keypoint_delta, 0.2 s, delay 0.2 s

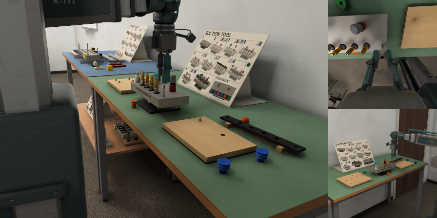R 3 172 836, 1 100 0, 44 0 -90, 19. Base. Camera 1109, 1 32 95, 100 -2 0

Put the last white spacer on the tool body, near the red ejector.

R500511500502500496498500504
